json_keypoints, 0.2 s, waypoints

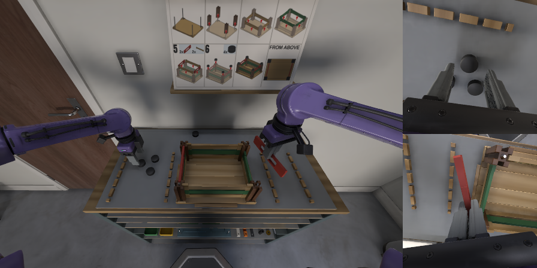R 420 -234 191, 0 0 -100, -31 95 0, 7. L 499 269 67, 0 0 -100, 100 -2 0, 52. Base. Camera 130 -1 593, 69 -1 -72, -1 -100 0
{"right": {"points": [419.9, -234.1, 310.9, 423.7, -247.2, 190.9, 415.4, -221.7, 190.9]}, "left": {"points": [498.7, 269.3, 187.4, 534.7, 268.4, 67.5, 462.9, 270.1, 67.4]}, "base": [0.0, 0.0, 0.000]}

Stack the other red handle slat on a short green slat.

{"right": {"points": [423.4, -211.0, 309.7, 424.4, -220.7, 189.7, 421.6, -200.7, 189.7]}, "left": {"points": [498.8, 269.7, 187.3, 534.8, 268.8, 67.3, 462.9, 270.4, 67.3]}}
